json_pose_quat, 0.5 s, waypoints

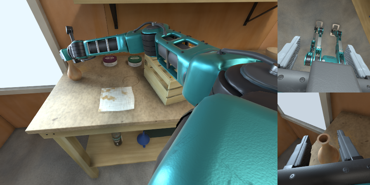R 751 -296 167, 92 -9 -38, -10 -99 0, 55. L 355 107 245, 0 0 -100, 0 -100 0, 94. Camera 93 -65 436, 47 -58 -67, -77 -64 0
{"right": {"position": [0.751, -0.296, 0.167], "rotation": [0.028, 0.829, -0.042, 0.557], "gripper": 0.055}, "left": {"position": [0.355, 0.107, 0.245], "rotation": [0.000, 1.000, 0.001, 0.000], "gripper": 0.094}}

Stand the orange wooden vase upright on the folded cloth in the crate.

{"right": {"position": [0.804, -0.297, 0.124], "rotation": [0.025, 0.857, -0.043, 0.513]}}
